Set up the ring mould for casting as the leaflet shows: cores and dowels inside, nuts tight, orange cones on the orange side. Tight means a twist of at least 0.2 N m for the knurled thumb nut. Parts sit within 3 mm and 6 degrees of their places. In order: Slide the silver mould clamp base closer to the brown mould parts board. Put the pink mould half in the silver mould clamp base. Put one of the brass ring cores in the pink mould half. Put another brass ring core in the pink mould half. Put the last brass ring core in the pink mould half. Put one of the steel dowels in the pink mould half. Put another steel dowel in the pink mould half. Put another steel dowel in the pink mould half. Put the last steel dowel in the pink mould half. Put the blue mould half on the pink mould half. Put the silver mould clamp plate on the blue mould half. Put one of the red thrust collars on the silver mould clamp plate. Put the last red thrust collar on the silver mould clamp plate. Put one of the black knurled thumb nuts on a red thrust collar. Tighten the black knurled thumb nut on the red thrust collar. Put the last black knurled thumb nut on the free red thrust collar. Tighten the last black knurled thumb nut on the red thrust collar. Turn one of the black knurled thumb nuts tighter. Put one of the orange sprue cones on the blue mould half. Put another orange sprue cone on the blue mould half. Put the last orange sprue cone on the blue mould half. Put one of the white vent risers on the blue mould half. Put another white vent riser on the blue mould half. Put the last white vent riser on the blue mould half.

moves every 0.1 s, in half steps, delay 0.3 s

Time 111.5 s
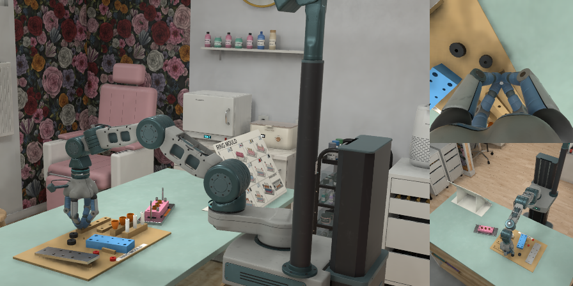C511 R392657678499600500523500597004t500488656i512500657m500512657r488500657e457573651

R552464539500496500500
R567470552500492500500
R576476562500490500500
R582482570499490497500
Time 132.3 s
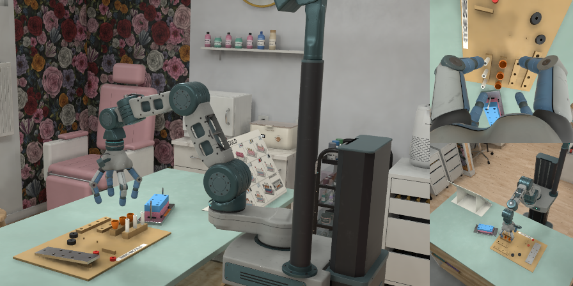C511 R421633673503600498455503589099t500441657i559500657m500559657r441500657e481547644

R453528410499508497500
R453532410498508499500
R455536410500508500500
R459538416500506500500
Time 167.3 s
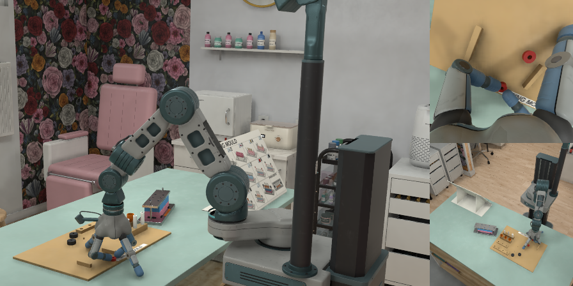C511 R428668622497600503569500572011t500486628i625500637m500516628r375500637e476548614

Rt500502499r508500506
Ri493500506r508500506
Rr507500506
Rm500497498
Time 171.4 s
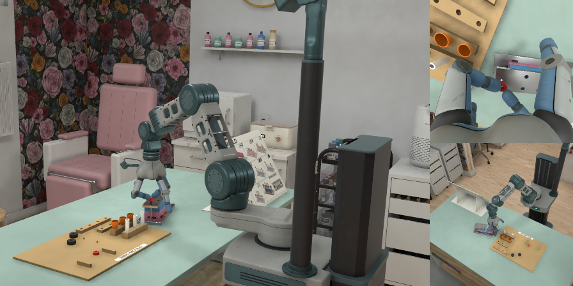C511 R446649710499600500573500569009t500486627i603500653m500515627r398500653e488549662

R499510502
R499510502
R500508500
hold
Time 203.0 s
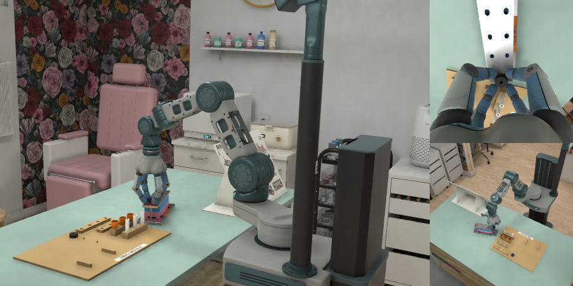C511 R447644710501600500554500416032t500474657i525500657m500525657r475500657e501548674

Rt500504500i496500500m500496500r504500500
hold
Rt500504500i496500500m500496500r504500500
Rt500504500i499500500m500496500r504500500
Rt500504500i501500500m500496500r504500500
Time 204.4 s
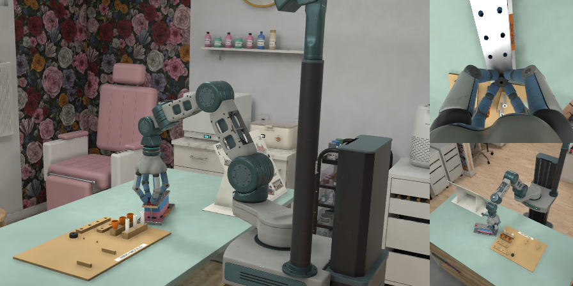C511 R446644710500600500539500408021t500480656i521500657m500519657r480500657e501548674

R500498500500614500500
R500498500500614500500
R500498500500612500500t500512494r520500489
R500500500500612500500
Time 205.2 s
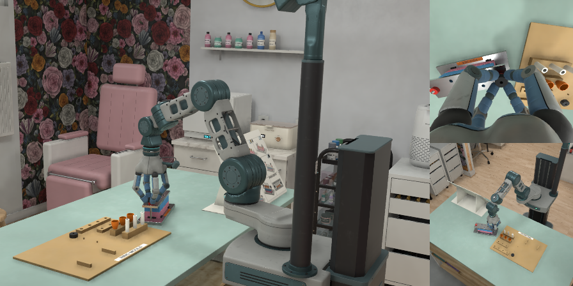C511 R446644710500600500405500470020t500480656i521500657m500519657r480500657e497546670

R499500497500614500500
R499500497500614500500
R499500497500612500500
R499500497498612499500
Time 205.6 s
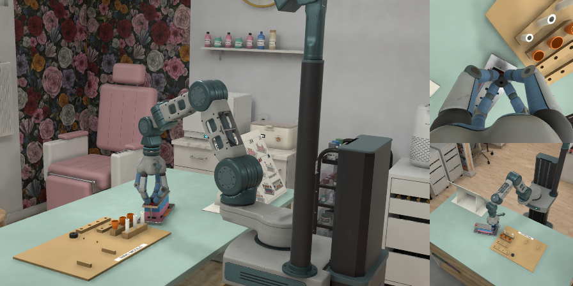C511 R446644710499600499414500551020t500480656i520500657m500519657r480500657e495546668

R499500497498614499500
R499500497500614500500
R499500497500612500500
R498500499500612500500
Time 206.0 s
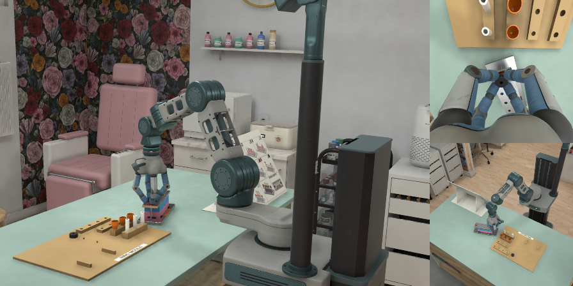C511 R446644711499600499480501598020t500480656i520500657m500519657r480500657e493547666

R498500499500612500500
R498500499500614500500
R498500499500614500500
R498500499500612500500
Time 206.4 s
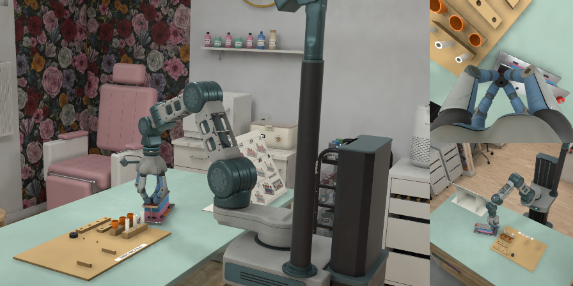C511 R447644711499600500551501586020t500480656i520500657m500519657r480500657e491547664

R498500499500612500500
R498500499500614500500
R498500499500606500500
R498500499500566500500
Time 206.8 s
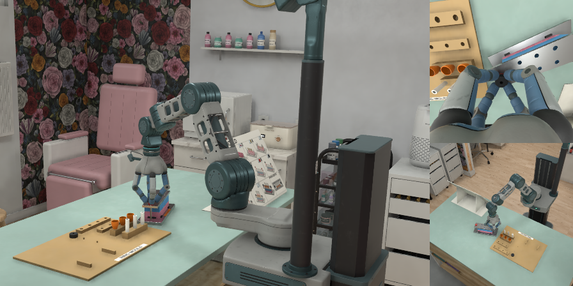C511 R447645710499600500598500520020t500480656i521500657m500519657r480500657e490548662

R497500501500524500500
hold
hold
Rt500508496i485499492m500485492r515499492
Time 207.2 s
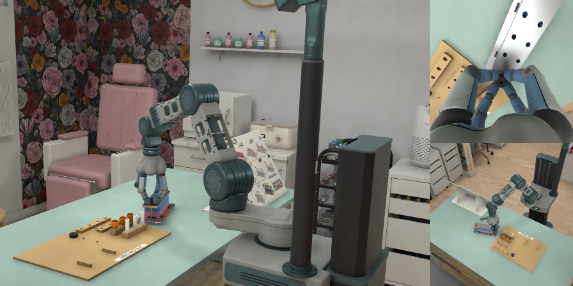C511 R447645710500600500587500451020t500480656i521500657m500519657r480500657e488549660

Rt500503499i495500498m500495498r505500498
Rt500499500i501500500m500501500r499500500
Rt500497500i503500500m500503500r497500500
Rt500497500r497500500
hold
R500500500500492500500
R501500498500454500500
R503500499500412500500
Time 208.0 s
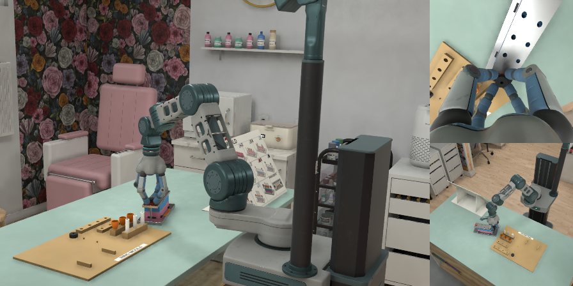C511 R446644710500600500587500451026t500477656i524500657m500523657r477500657e488549660

R502500501500392500500
R499500502500388500500
R500500500500388500500
R500500500500386500500
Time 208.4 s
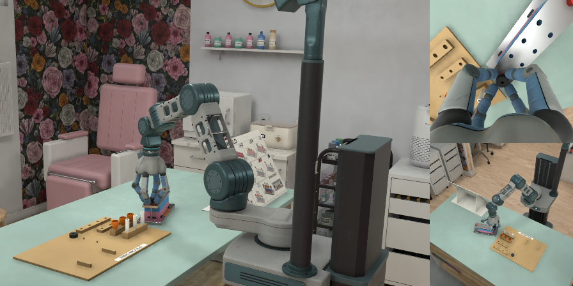C511 R446645710500600500598500482027t500476657i524500657m500523657r476500657e489548661

R500498500500386500500
R500500500500388500500
R500500500500388500500
R500500500500386500500
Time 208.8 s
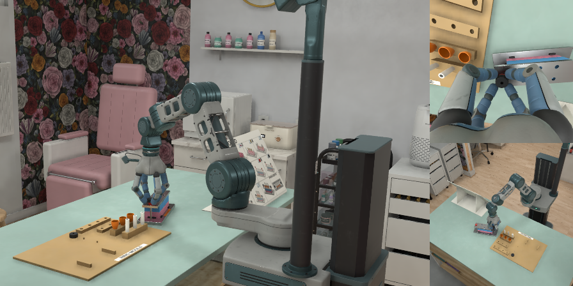C511 R446645710500600500586500552028t500476657i524500657m500523657r476500657e490548663

R500500500500386500500
R500500500500388500500
R500500500500388500500
R500500500498386499500i501500500m500502500r499500500
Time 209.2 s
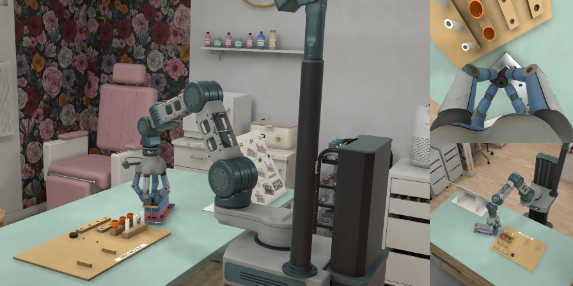C511 R446644710500600500508500600028t500476657i524500657m500523657r476500657e492547664

R502500501498386499500
R502500501500388500500t500499500r499500500
R500500500500388500500t500498500i501500500r499500500
R500500500500388500500m500501500r499500500
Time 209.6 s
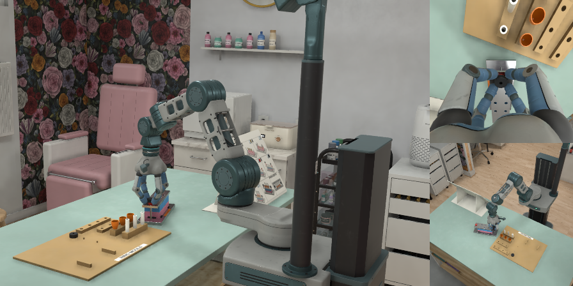C511 R446644710500600500432500573028t500476657i524500657m500523657r476500657e494547667

R499500502500386500500t500499500
R500498500500386500500t500499501
R500498500500388500500
R500500500500388500500
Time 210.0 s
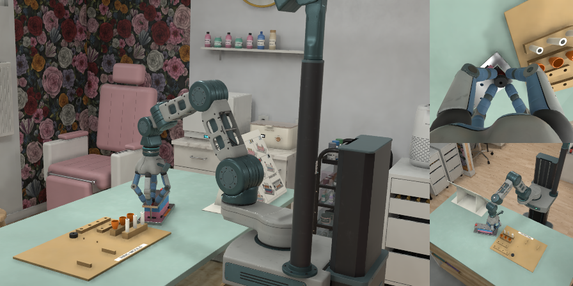C511 R446644710500600499400500509031t500475657i525500657m500525657r475500657e496547669

R499500502500388500500
R499500502500386500500
R500500500500386500500
R501500498500388500500
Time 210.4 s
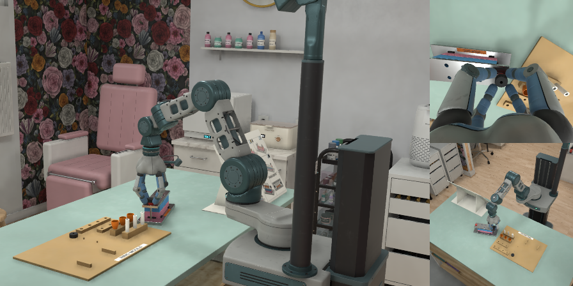C511 R446644710501600500434500425033t500474658i525500657m500526657r475500657e498547671

R501500498500388500500
R500500500499394502500
R500500500499434502500
R502500501500476500500
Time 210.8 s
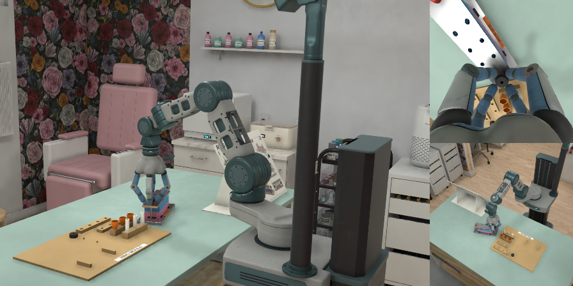C511 R446644710501600500511500401033t500474658i525500657m500526657r475500657e499548673

hold
hold
Rt500505500i496500500m500496500r504500500
hold
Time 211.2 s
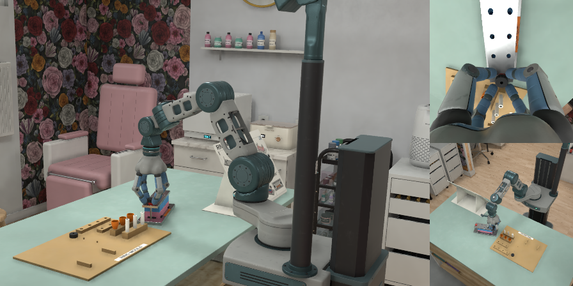C511 R446645710500600500558500419033t500474658i525500657m500526657r475500657e500548674

Rt500505500r504500501
Rt500505499i496500500m500496500r504500500
Rt500501500r505500500
Rt500502499i499500500m500499500r502500499
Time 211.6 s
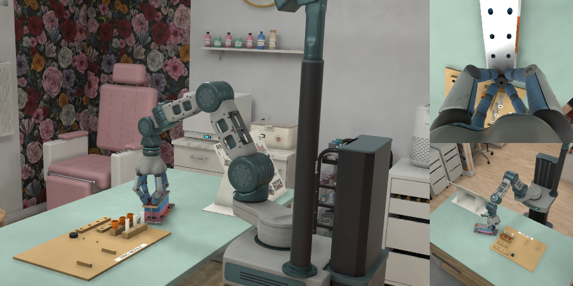C511 R447645710500600500558500419026t500478658i522500657m500523657r478500657e500548674

Rt500507497i492500496m500492496r510500495
Rt500512494i484500492m500484492r517500491
R500500500500508500500t500515493i480500489m500480489r521500488
R500498500500546500500t500514493
R500498500500588500500r520500489
R500500500500608500500
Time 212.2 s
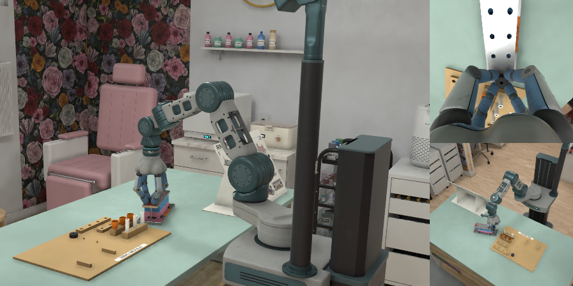C511 R446645710500600500558500418021t500480657i520500657m500521657r480500657e500548674

R498500499500612500500
R499500497500614500500
R499500497500614500500
R499500497500612500500
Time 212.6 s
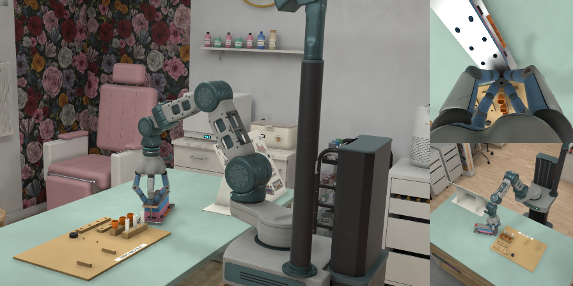C511 R446645710500600500498500400020t500481657i520500657m500520657r481500657e499547673

R499500497500612500500
R498500499500614500500
R498500499498614499500
R498498499498612499500
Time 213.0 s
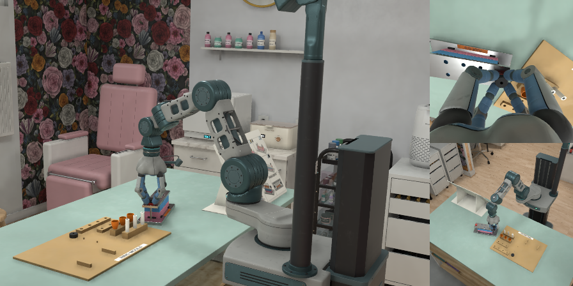C511 R446645710500600500424500434020t500481657i520500657m500520656r481500657e498547671

R498498499500612500500
R499500497500612500500
R498500499500614500500
R498500499500614500500
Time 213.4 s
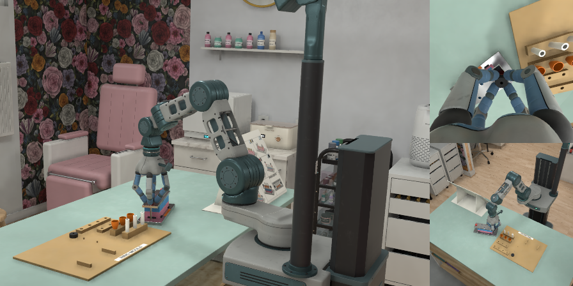C511 R446645710500600499401500512020t500481657i520500657m500520656r481500657e496547669

R498500499500612500500
R498498499500612500500
R498498499500614500500
R498500499500614500500
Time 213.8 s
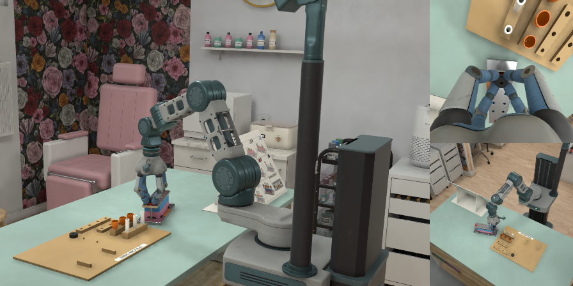C511 R446645710500600500442500582020t500481657i520500656m500520656r480500657e494547667

R498500499500612500500
R498500499500612500500
R498498499500614500500
R500498500502614501500
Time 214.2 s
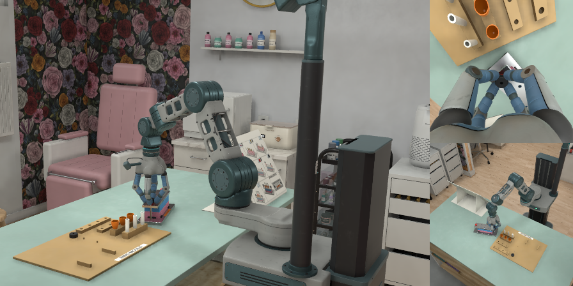C511 R446645710500600500522500598020t500481657i520500656m500520657r480500657e492547665

R500498500502612501500
R500498500500612500500
R500498500500614500500
R500498500500614500500
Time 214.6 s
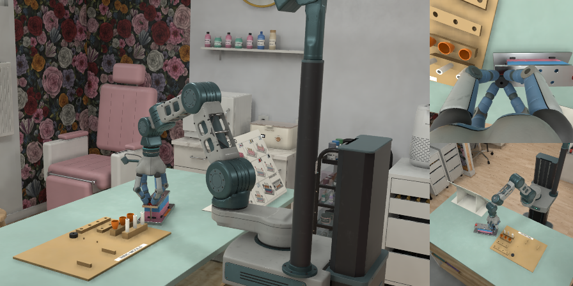C511 R446645710500600500587500549020t500481657i520500657m500520657r481500657e490548662

R501498498500606500500
R501498498500566500500
R501498498500524500500
R501498498500504500500
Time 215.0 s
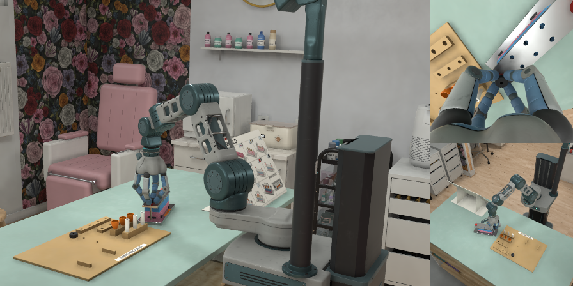C511 R446645710500600500595500469020t500481657i520500657m500520657r481500657e489549661

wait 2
Rt500507497i490500495m500490495r510500495
Rt500501500i499500500m500501500r499500500
Rt500498500i502500500m500502500r498500500
Rt500496500i504500500m500504500r496500500
hold
R500500500m500501500
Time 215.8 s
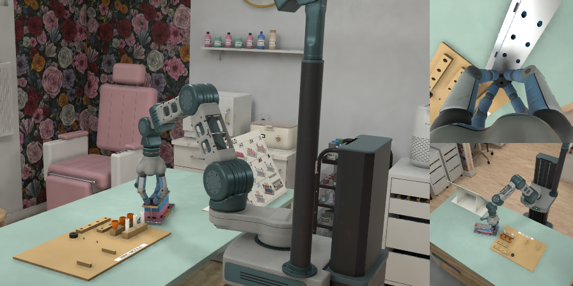C511 R446645710500600500587500451022t500480657i521500657m500521657r480500657e488549660

Rt500498500r498500500
Rm500501500
R500500500500476500500i501500500
R500500500500430500500t500499500r499500500
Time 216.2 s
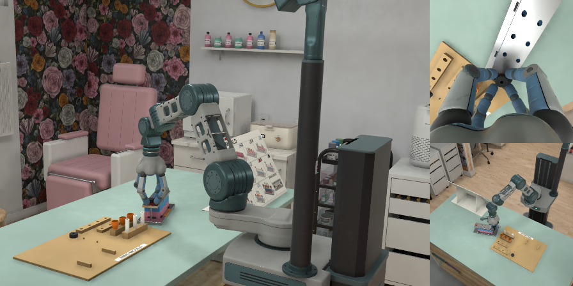C511 R446645710500600500587500451029t500476657i525500657m500524657r476500657e488549660

R500500500500398500500
R501500503500388500500
R500498500500388500500
R500498500500388500500
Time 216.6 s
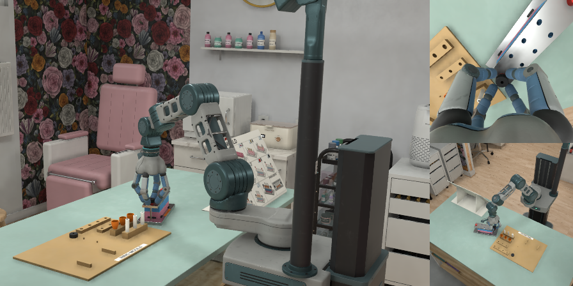C511 R446645710500600500598500482032t500474657i525500657m500525657r475500657e488549660

R500500500500388500500
R500500500500386500500
R500500500499386502500
R500500500499388502500
